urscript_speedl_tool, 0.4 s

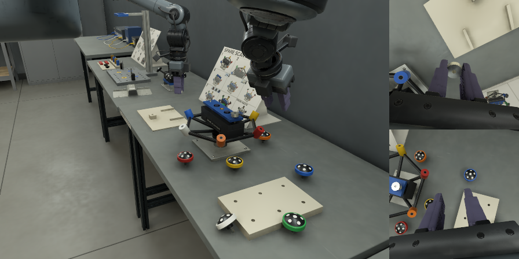R 212 265 723, 37 82 44, 76 0 -65, 36. L -65 372 1176, 0 100 0, 24 0 97, 24. Base. Camera 531, 0 43 90, 100 0 0

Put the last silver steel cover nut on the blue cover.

speedl(in_tool([0.000, 0.000, 0.000, 0.00, 0.00, 0.00]), a=5) # right
rq_move(157) # right
speedl(in_tool([-0.184, -0.123, -0.068, 0.01, 0.00, -0.69]), a=5) # left
rq_move(255) # left
set_base([0.000, 0.000, 0.000])
